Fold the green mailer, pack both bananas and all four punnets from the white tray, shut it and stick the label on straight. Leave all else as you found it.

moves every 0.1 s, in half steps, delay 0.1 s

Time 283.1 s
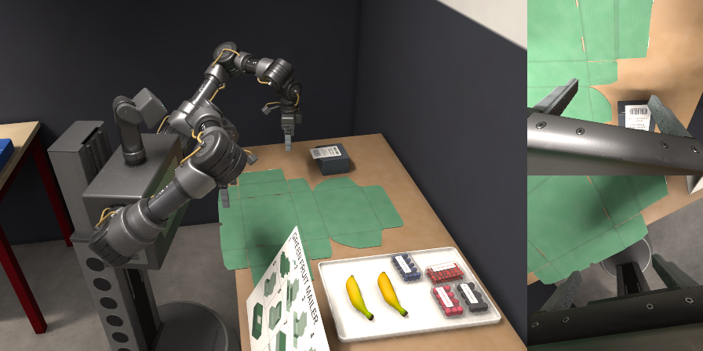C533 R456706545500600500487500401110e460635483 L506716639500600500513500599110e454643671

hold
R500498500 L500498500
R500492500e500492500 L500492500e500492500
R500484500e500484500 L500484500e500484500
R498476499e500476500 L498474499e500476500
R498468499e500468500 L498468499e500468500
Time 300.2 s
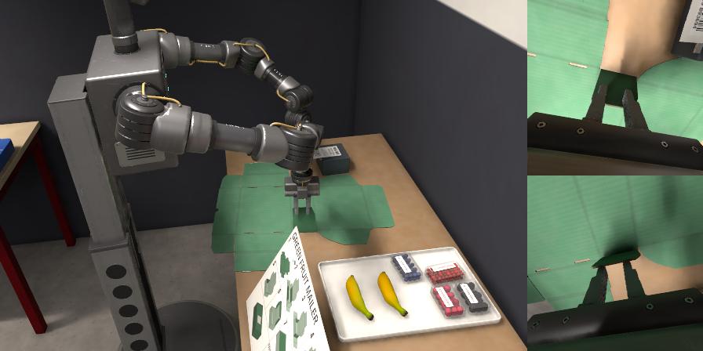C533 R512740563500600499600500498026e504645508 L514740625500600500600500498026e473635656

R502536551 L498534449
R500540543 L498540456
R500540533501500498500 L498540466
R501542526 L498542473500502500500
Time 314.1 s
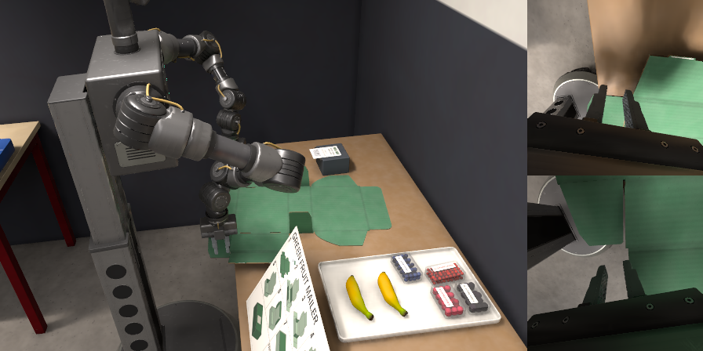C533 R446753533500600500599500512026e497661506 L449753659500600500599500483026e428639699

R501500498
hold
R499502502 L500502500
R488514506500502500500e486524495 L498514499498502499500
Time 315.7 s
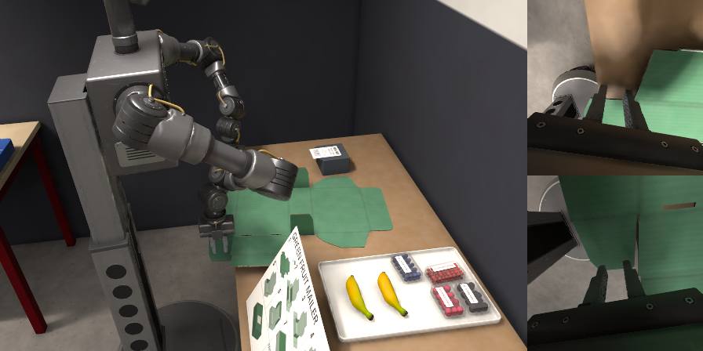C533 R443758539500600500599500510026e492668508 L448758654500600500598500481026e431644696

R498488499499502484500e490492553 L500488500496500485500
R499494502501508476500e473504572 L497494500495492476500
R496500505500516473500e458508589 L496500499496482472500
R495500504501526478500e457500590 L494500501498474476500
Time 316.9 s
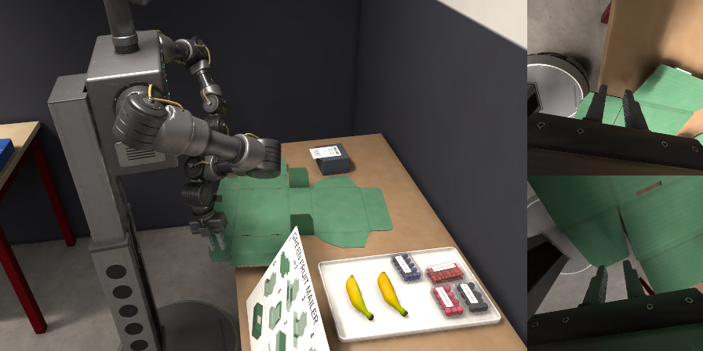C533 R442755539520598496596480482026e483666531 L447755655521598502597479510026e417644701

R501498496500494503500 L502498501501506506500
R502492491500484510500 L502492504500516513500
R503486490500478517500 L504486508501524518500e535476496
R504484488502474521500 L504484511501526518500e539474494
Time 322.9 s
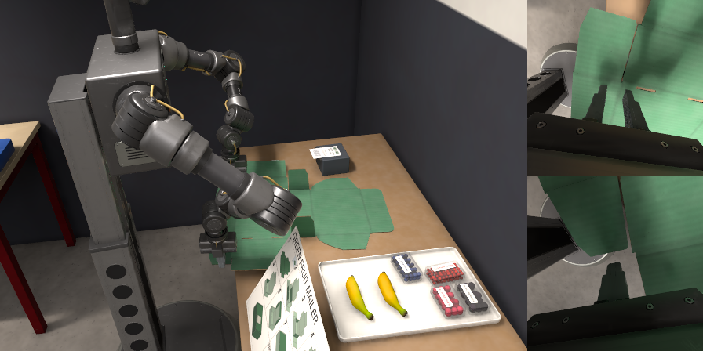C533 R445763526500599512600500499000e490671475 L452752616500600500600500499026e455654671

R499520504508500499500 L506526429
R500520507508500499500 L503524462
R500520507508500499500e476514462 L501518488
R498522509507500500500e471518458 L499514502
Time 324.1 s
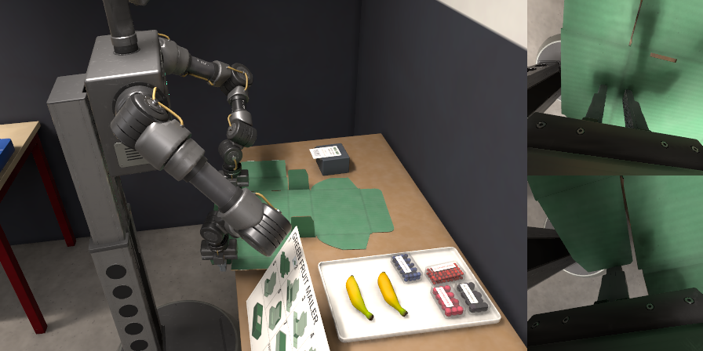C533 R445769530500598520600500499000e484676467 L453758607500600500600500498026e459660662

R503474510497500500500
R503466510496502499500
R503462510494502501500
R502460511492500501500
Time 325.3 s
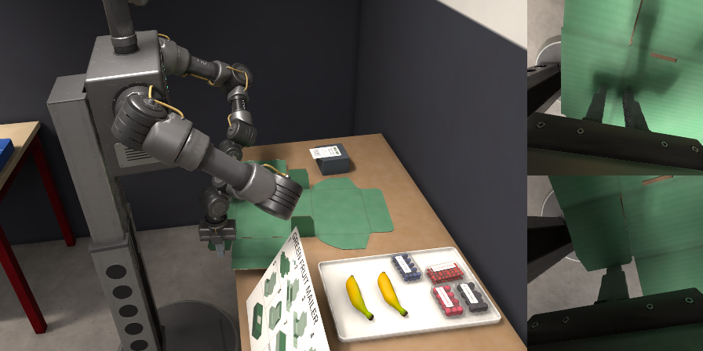C533 R445754530500600505600500499000e493670490 L453758607500600501600500498026e459660662

R502492514497502500500
R502478521493502500500e516470569
R501464528493500500500e522450594
R502454534e523442590
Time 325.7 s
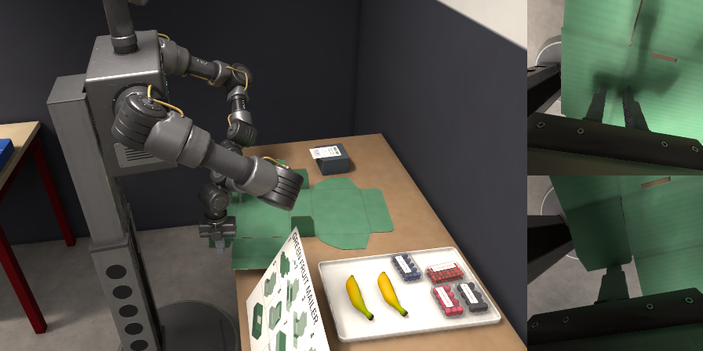C533 R445751532500600501600500498000e494667497 L453758607500600501600500498026e459660662

R503454540e520438583
R503458542e514434581
R502464547e504444571
R502470551
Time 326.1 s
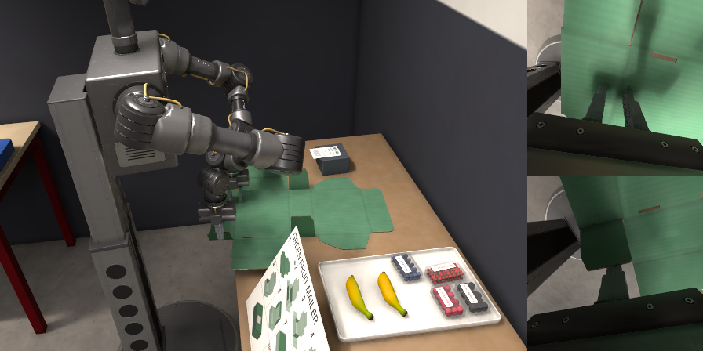C533 R445742540500600500600500499000e498654515 L453758607500600500600500498026e459660662

R501480558
R502490561
R503500562
R503510562
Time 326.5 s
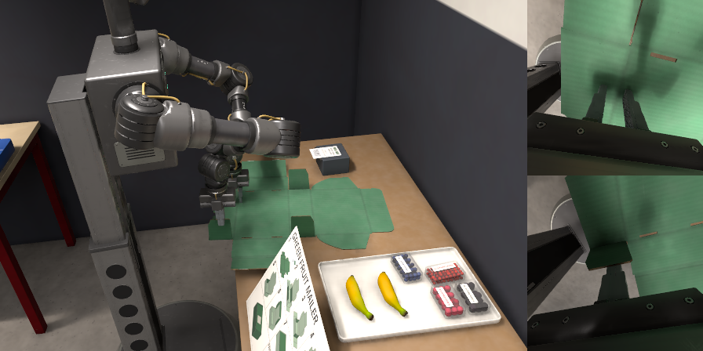C533 R445738553500600500600500498000e496648527 L453758607500600500600500498026e459660662

R504520561
R504528558
R503536550
R503540542
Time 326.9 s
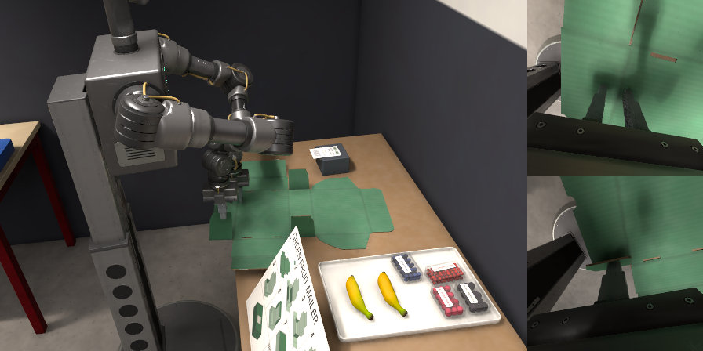C533 R446743564500600500600500498000e493650532 L453758607500600500600500498026e459660662

R503542532500500500500
R501542526
R500540517e481534498
R500532510e484534491
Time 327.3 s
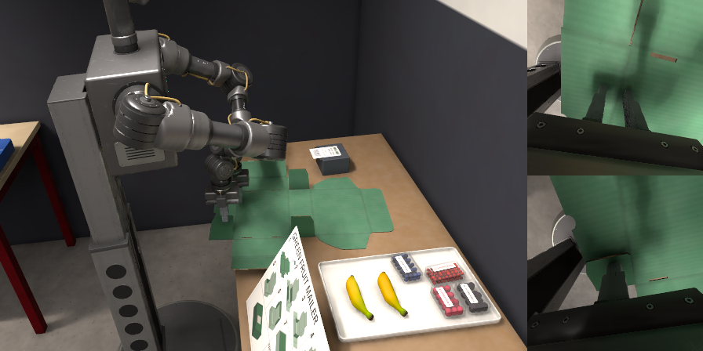C533 R446752571500600500600500498000e488656534 L453758607500600500600500498026e459660662

R501524506e490526490
R500516503
hold
R500506500
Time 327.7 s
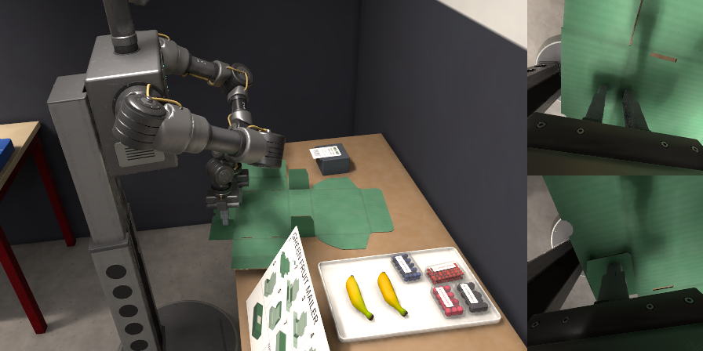C533 R446756572500600500600500499000e486661533 L453758607500600501600500498026e459660662

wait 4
R501496498
R499476494
R500452483
R501436468
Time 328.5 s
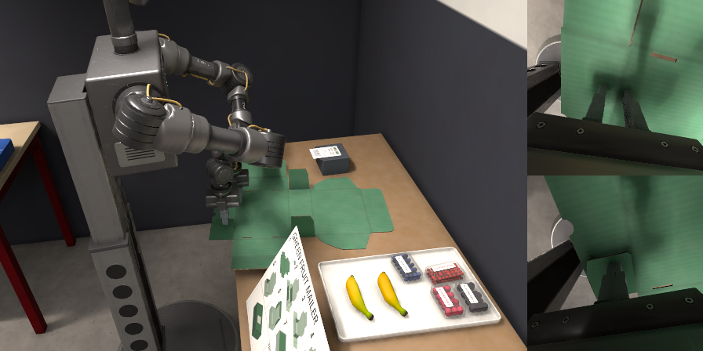C533 R446752571500600500600500498000e488658533 L453758607500600500600500498026e459660662

R502436451e534448491 L500500497
R501442436e537440490 L500480500
R500454423e534454478 L498464516
R498470416e528478463 L490464540497502500500
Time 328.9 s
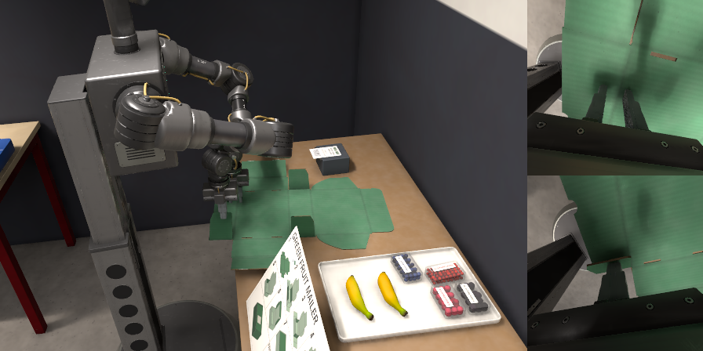C533 R446740560500600501600500498000e495648529 L453756607500600500600500498026e460657663

R501472436e525474474 L479480564494502501500
R509462474e518450503 L470496583493500500500
R523462520e514440518 L468504593490500500500
R533474552e508450519 L468508596490500500500
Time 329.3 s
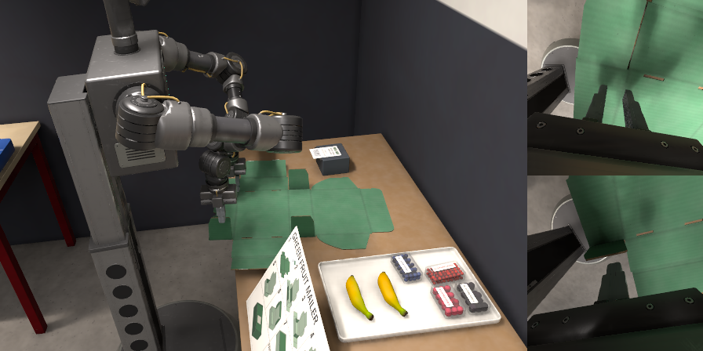C533 R448732550500600500600500498000e499640528 L449752621500600496600500498026e446652682

R540488570e501466518 L472508594492500501500
R544498578 L472506591493500500500
R539516572e489510514 L471504588491500498500
R529542554e485536506 L470506590490500500500
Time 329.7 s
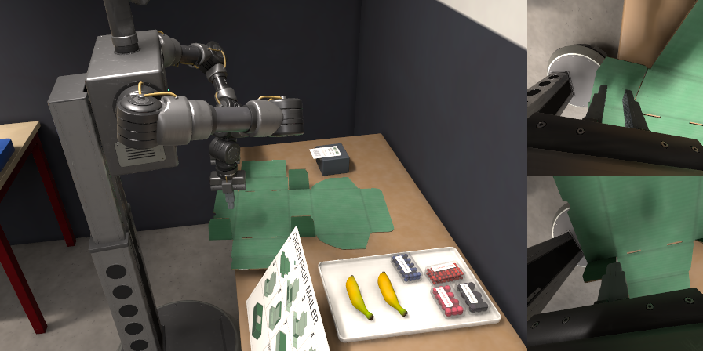C533 R455730563500600500600500498000e499635531 L443753639500600491600500498026e431647694

R521566536 L476504575
R513580520 L488502536
R508568506e483558490 L498500506
R504536498 L502500497500500500500
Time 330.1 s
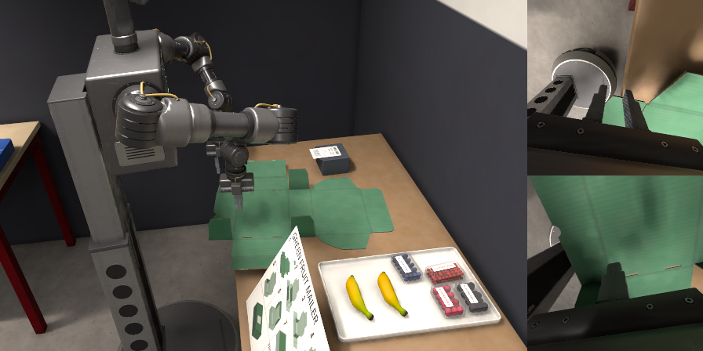C533 R459742572500600499600500498000e495644532 L438754653500599486600500498026e418641702

hold
hold
hold
hold
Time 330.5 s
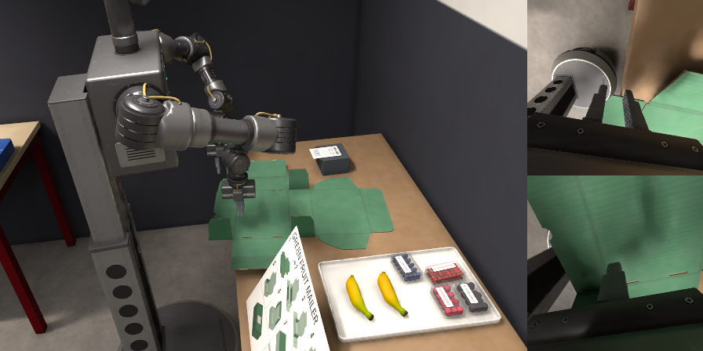C533 R460746572500600500600500498000e494648531 L439754652500599486600500498026e418642702

hold
R502508497500500500540 L501500498500500500474
R502514497500502500540
R501520498500502500540
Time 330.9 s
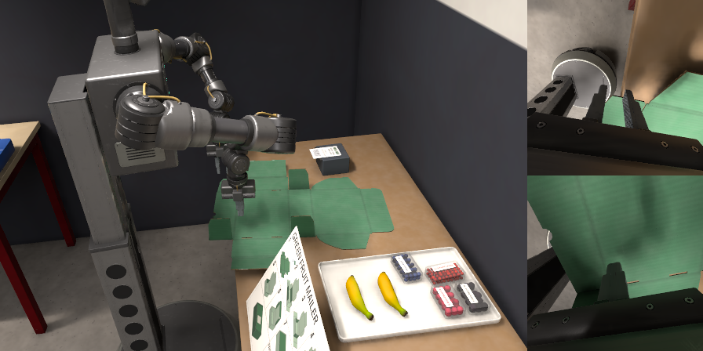C533 R460747572500600500600500498003e494649530 L439754652500599486600500498024e418642702

R500522500500500500540
R500524500500500500531 L499508502
R500526500e490526490 L500518503
R500526500e489532484 L500522503
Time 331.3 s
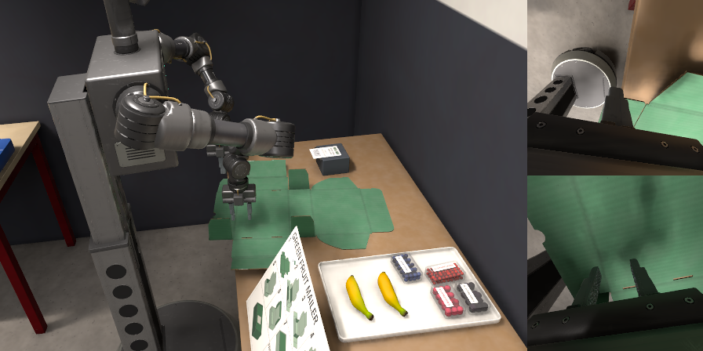C533 R460751572500600500600500498053e493652530 L439755653500599486600500498000e418642702

R500524497e491530486 L500520500
R500520497 L500516497
R500516500 L500514497
R500514500 L500514497
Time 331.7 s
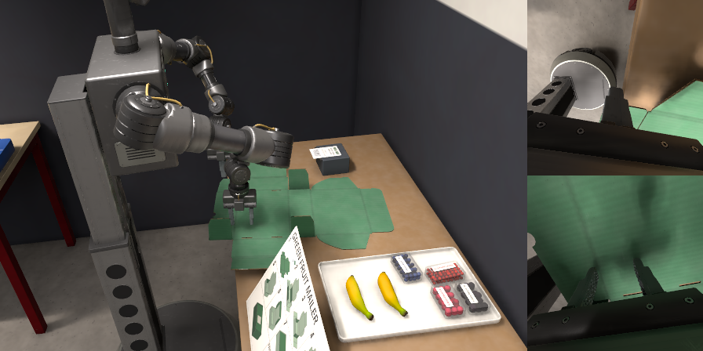C533 R460756572500600500600500498056e491658528 L439759653500599486600500498000e419644701

R500512500 L498512496
R500512500 L499508492
R498512499 L500502490
L503500490
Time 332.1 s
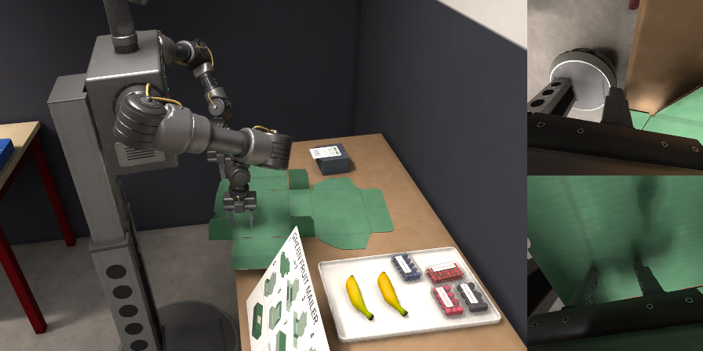C533 R460758572500600500600500498055e490659528 L438762652500599486600500498000e419646700

L503500490
L501496488
L500490490
L500480490503500500500
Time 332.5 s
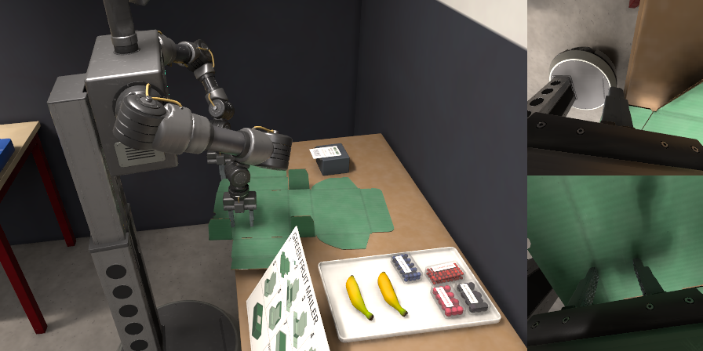C533 R460758572500600500600500498055e490659528 L439761650500599486600500498000e420647699

L501472488507500500500
L502468487510500500500
L502470487510500500500e525490494
R500512500 L502482487506500499500
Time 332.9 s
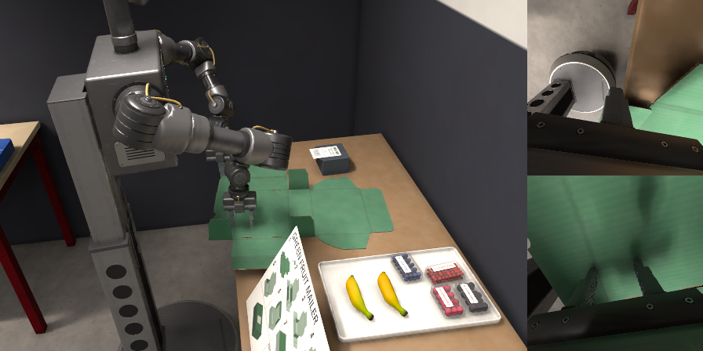C533 R460758572500600500600500498055e490659528 L438756649500600492600500498000e422645699

L503492490
hold
hold
hold
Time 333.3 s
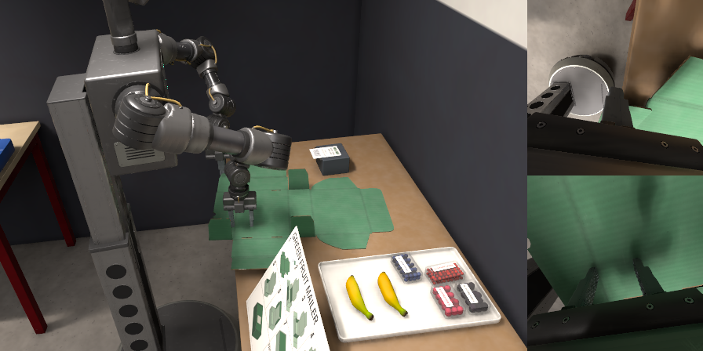C533 R460758572500600499600500498055e490659528 L438754649500600496600499498000e424644699

L498486486504500501500
L497470478509498502500
L496458472
L500456467500500500500
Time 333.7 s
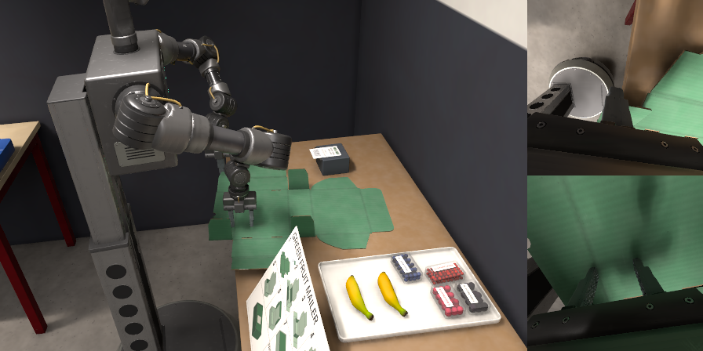C533 R460758572500600499600500498055e490659528 L438750647500600501600500499000e427644698

L503458460
L509462454
L514468448e565496464
L516476442e576498452
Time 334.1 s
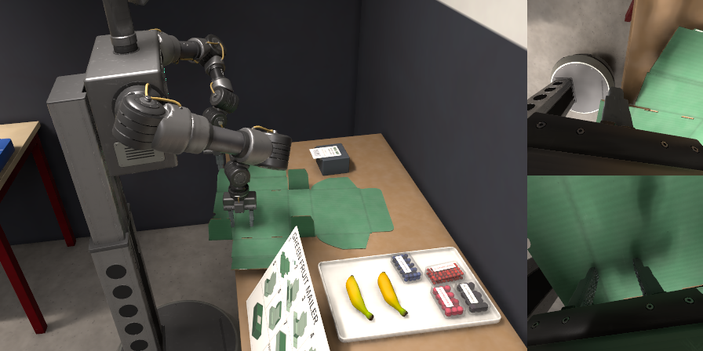C533 R460758572500600500600500498055e490659528 L439740637501600500600499499000e438642693

L517486438e577508440
L516494435
L515504436
L514514438
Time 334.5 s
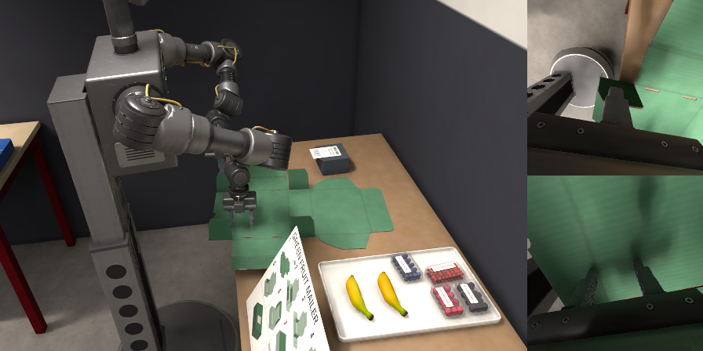C533 R460758572500600500600500498055e490659528 L442739624500600500600500499000e453645680

L513524442
L514530445
L515536454
L513542462
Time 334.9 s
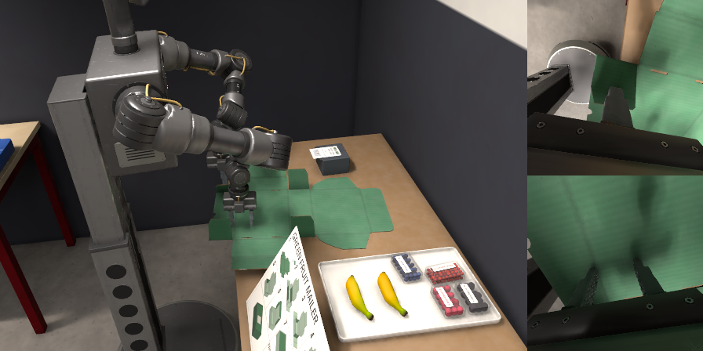C533 R460758572500600500600500498055e490659528 L445745613500600500600500499000e460651668

L506544472
L503542480
L502536487
L500530493
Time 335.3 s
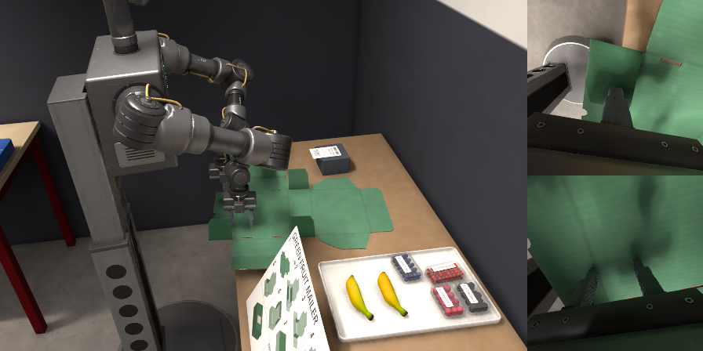C533 R460758572500600500600500498055e490659528 L446752608500600500600500499000e460657664

L501520496e498508493
L501512498
hold
hold
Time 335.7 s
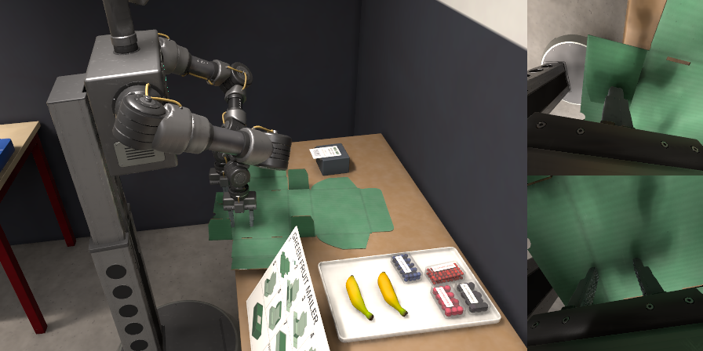C533 R460758572500600500600500498055e490659528 L446756607500600500600500499000e459659662

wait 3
L502502501
L502486504
R500506500 L503464512
R498478499 L504444525
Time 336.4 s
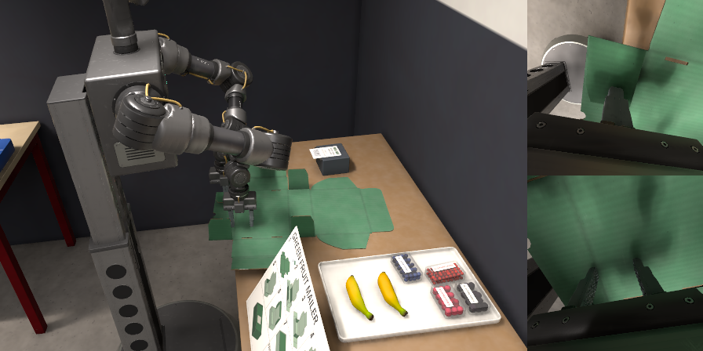C533 R460758572500600500600500498055e490659528 L446753608500600500600500499000e459659663

R498442499500500500500 L503436540
R498416499 L500438557
R496414499500498500500e525444506 L498448569
R494416498e523438512 L498462579
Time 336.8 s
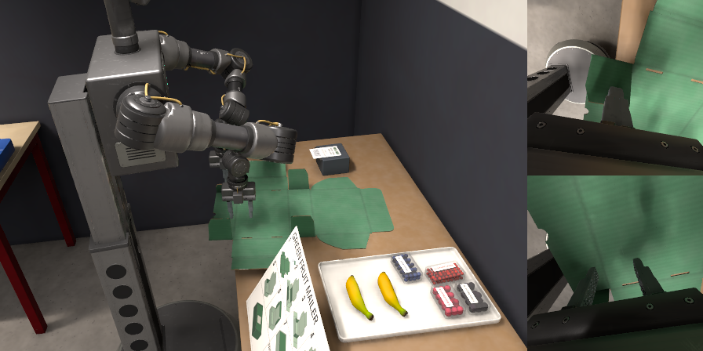C533 R460746571500600500600500498056e493653528 L446741617500600500600500499000e459649671

R489422492e523424520 L506472575
R473446472e515446514 L530464537
R458470456e505476506 L557450490497500500500
R450488447e499486512 L576462449496500502500
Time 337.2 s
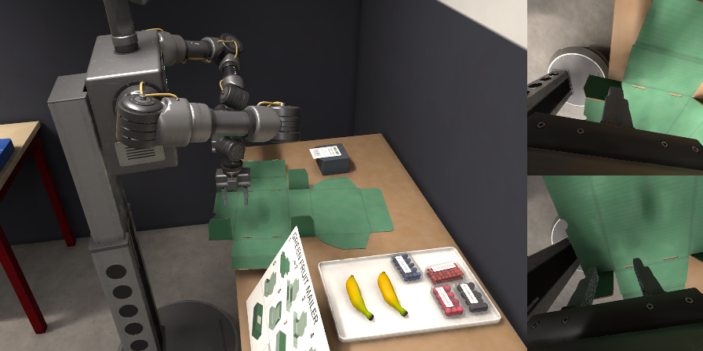C533 R456732568500600500600500499056e498640531 L450733629500600499600499499000e451639684

R450496443e494488518 L581486428494500501500
R448500446e491504516 L580504423493500500500
R450500453e488514513 L576508425493500500500
R466500472 L569518422493500500500
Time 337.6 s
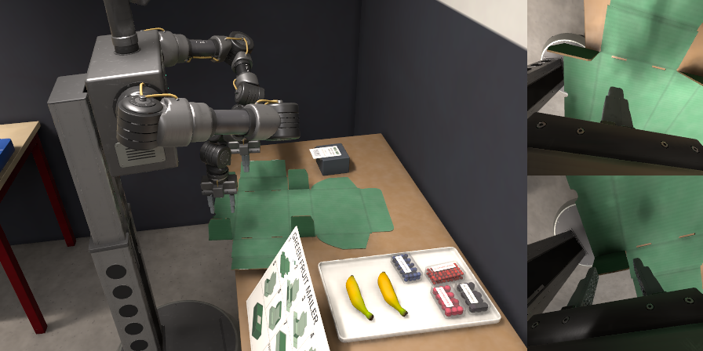C533 R445731557500600500600500499056e497639533 L467730614500600495600500499000e462635675

L560530413490500500500e538524429
L546546409490500500500
R501500498 L530556410488500499500
L516562412488500499500
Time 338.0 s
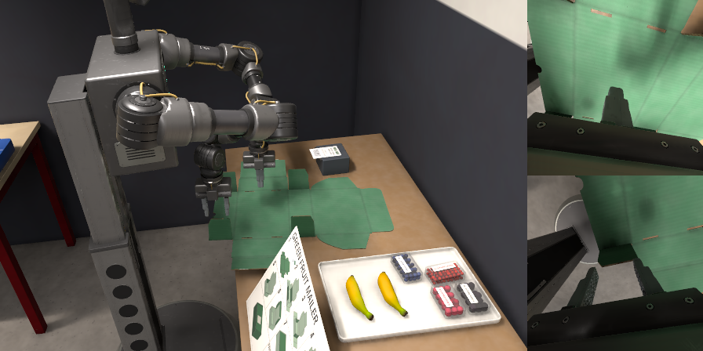C533 R443731554500600500600500499056e495640535 L479739594499599487600501499000e471643657

L508562419491500498500
L504540448494500498500
L500516480
L500502500
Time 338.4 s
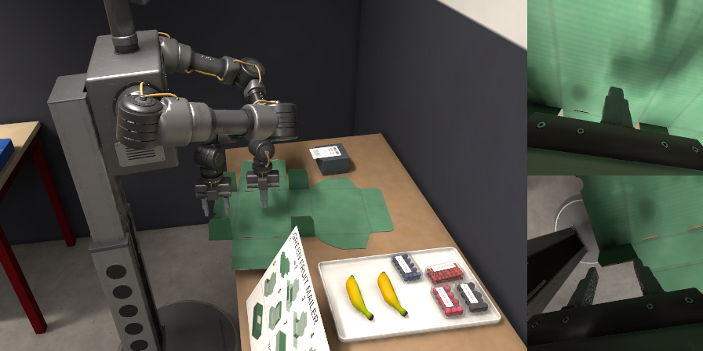C533 R442731554500600500600500499056e495640535 L481748583500599483600500499000e471651648

hold
hold
hold
R500500500500500500540 L499508502500500500540
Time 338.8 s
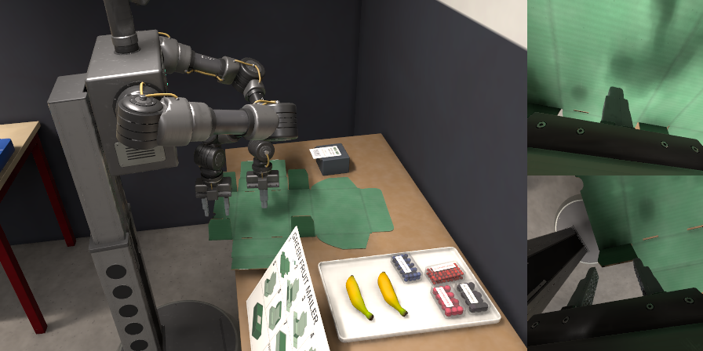C533 R442731554500600500600500499056e495640535 L480748583500598483600500499000e471651649

R500500500500500500540 L499516502500500500540
R500500500500500500540 L498524503500500500540
R500504500500500500535 L499526502500502500540
R499524502 L500526500500500500540
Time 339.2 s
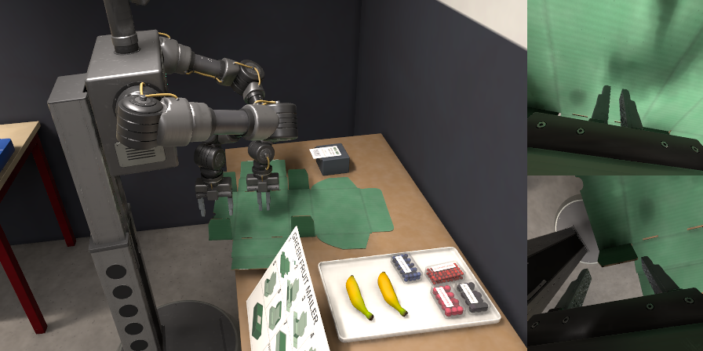C533 R442731554500600500600500499087e495640535 L480751583500598483600500498023e470653648

R499544502 L500524500500500500540
R499556502 L500522500500500500540
R500556500 L500518500500500500540
R500546500 L501514498500500500526
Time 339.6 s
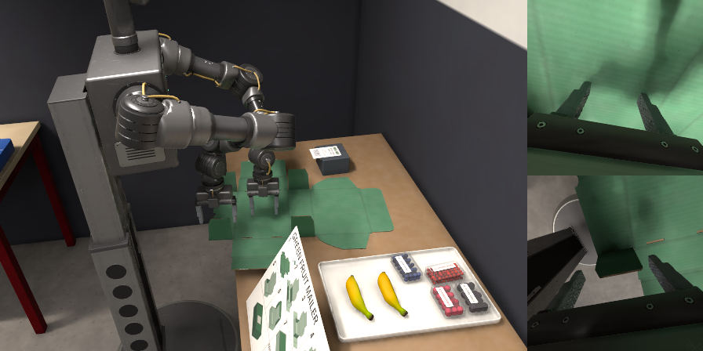C533 R442742555500600500600500499100e494649531 L480757583500598483600500498088e469656647

R503536500e494534478 L498512499e502502494
R513520500 L498510499
R523508500 L500510500
R526492499 L500514500
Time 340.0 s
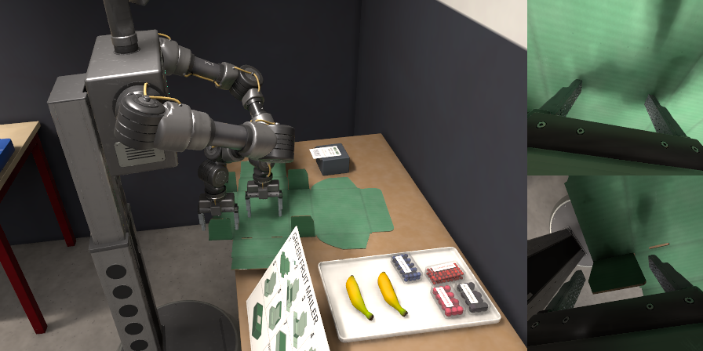C533 R445747555500600500600500499100e494653527 L480758583500599483600500498100e469657646

R523482500 L500518500
R526472499
R534468501
R543470500
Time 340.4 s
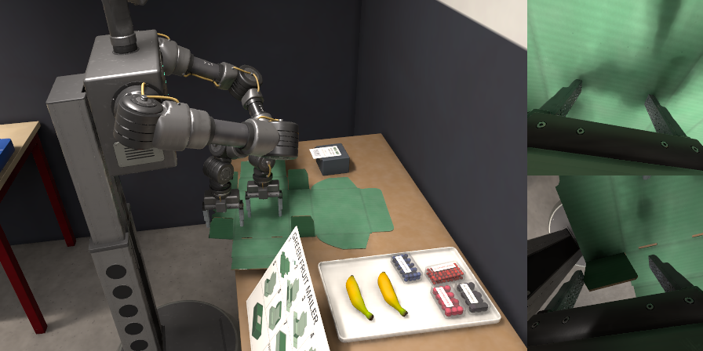C533 R448742554500600500600500499101e496650526 L480758583500599483600500498100e469657646

R553472500
R558478499
R561484498
R564492498
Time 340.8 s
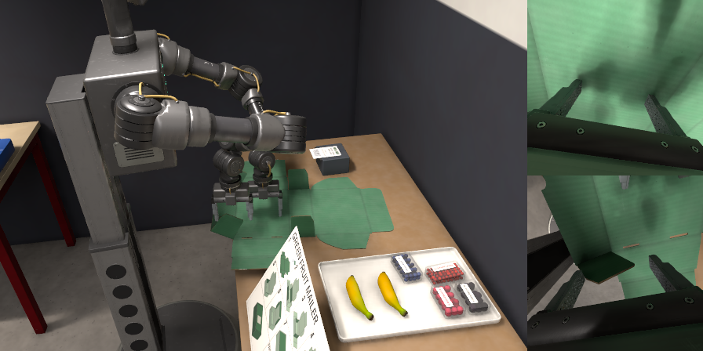C533 R458736554498600500600502499101e502641519 L480758583500599483600500498100e469657646

R564498498
R567506498
R563514500
R558520499
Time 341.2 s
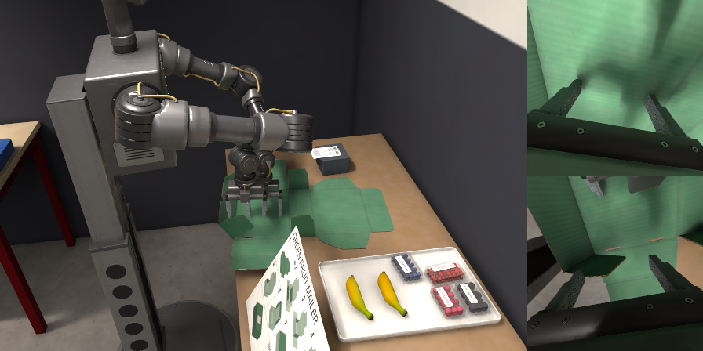C533 R470735554498600500600502499100e505638512 L480758583500599483600500498100e469657646

R552524497
R542526497
R535524496
R521518498
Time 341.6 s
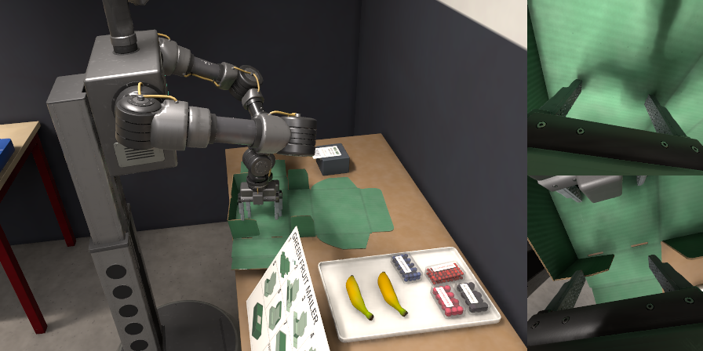C533 R478738554498600500600502499100e506638509 L480758583500599483600500498100e469657646

hold
R503508500
hold
hold
L500476500498500499460
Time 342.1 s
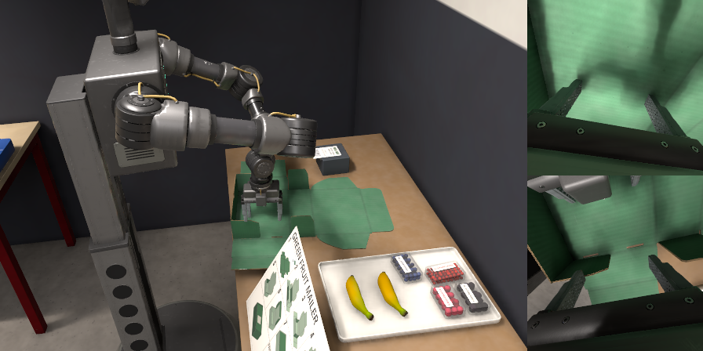C533 R479739554499600500600501499100e506639508 L480758583500599483600500498100e469657646

L502436501500500500460
L504404501500500500460
L497400500500500500460e521434518
L482404501e518436519
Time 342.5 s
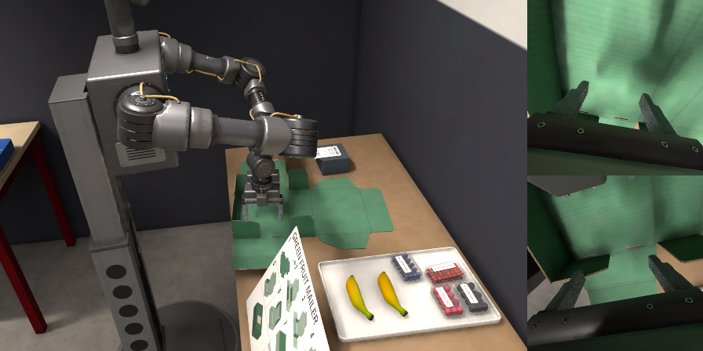C533 R480739554499600500600501499100e506639508 L481744583500599483600500498073e471650649

R498506499 L464416501e512448517
L439450502e502480514
L416482502e496504509
L400500503e492522504
